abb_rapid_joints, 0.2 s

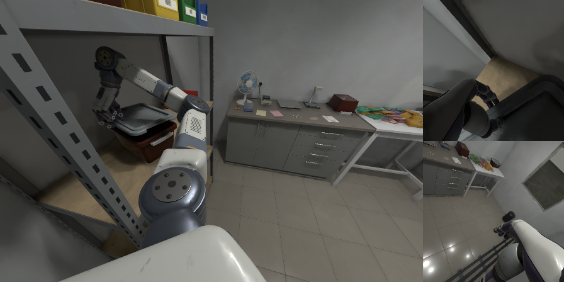R joints 130 12 -77 90 -87 103 -101, 449 39 371, 0 0 -100, 100 0 0, 96, tips 15 -12 123, 21 106 124, 4 106 125, -13 107 122, -28 104 102. L joints 90 68 61 81 -107 -105 58, -111 699 190, 15 16 -98, 82 54 21, 23, tips 15 -28 124, 23 -66 125, 6 -66 125, -10 -40 58, -21 -39 53. Torso joints 868. Base. Camera 80 82 464, 28 76 -59, 94 -34 0
T_ROB_R: MoveAbsJ [129.9,12.2,-77.1,90.1,-87.1,103.4,-101.4], vmax, fine, tool0;
T_ROB_R: g_MoveTo 96.0;
T_ROB_R: Set_thumb [15.0,-12.0,123.1];
T_ROB_R: Set_index [21.1,105.6,124.2];
T_ROB_R: Set_middle [4.0,106.3,125.3];
T_ROB_R: Set_ring [-12.5,106.7,121.6];
T_ROB_R: Set_little [-28.1,104.4,102.2];
T_ROB_L: MoveAbsJ [89.7,68.2,60.6,81.3,-107.1,-105.1,57.8], vmax, fine, tool0;
T_ROB_L: g_MoveTo 23.4;
T_ROB_L: Set_thumb [14.8,-27.6,124.4];
T_ROB_L: Set_index [23.2,-66.0,125.1];
T_ROB_L: Set_middle [5.8,-66.1,125.1];
T_ROB_L: Set_ring [-9.6,-40.5,57.8];
T_ROB_L: Set_little [-21.2,-39.4,52.7];
Set_torso [868.1];
Set_base [0.0,0.0,0.0];

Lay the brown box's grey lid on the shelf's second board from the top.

T_ROB_R: MoveAbsJ [129.9,12.2,-77.0,90.2,-87.1,103.5,-101.4], vmax, fine, tool0;
T_ROB_L: MoveAbsJ [89.8,68.6,60.4,82.2,-107.1,-104.9,56.6], vmax, fine, tool0;
T_ROB_L: g_MoveTo 8.4;
T_ROB_L: Set_thumb [17.9,-53.6,115.0];
T_ROB_L: Set_index [21.7,-53.5,121.4];
T_ROB_L: Set_middle [5.3,-53.8,120.1];
T_ROB_L: Set_ring [-9.7,-40.7,57.3];
T_ROB_L: Set_little [-21.0,-39.9,52.0];
Set_base [0.1,0.0,0.0];
